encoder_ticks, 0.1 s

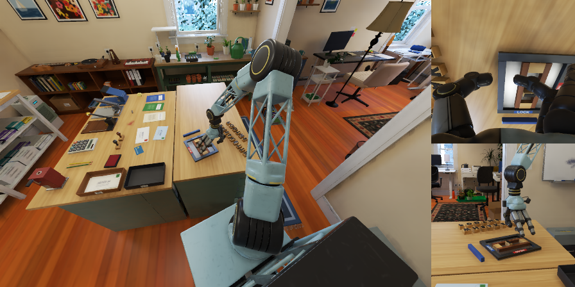R joints 39 42 31 111 -33 37 -79, 654 -151 55, 0 2 -100, -5 100 2, 39, tips 0 -32 158, 30 125 157, 0 30 161, -30 124 157. Torso joints 555. Camera 11 166 845, 60 -31 -74, -45 -89 0
2491,2526,2402,3313,1668,2464,1144,39,0,-32,158,30,125,157,0,30,161,-30,124,157,555

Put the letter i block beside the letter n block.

2426,2544,2394,3269,1669,2484,1188,40,0,-32,158,30,124,157,0,30,160,-30,124,157,555
